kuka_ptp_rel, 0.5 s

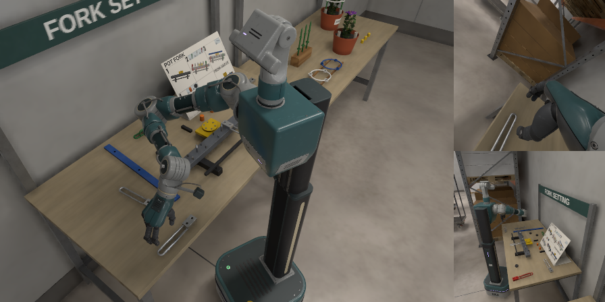R joints 61 39 -81 129 34 -78 60, 426 10 136, 1 -3 -100, 88 48 -1, 65, tips 15 7 124, 24 87 125, 7 87 125, -10 40 66, -21 39 59. Torso joints 780. Base. Camera 527 626 1074, -34 -63 -70, -88 47 0

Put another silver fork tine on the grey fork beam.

PTP_REL {A1 5.79, A2 9.04, A3 -6.66, A4 -4.97, A5 30.03, A6 26.16, A7 -52.43}
GRIP(64.9)
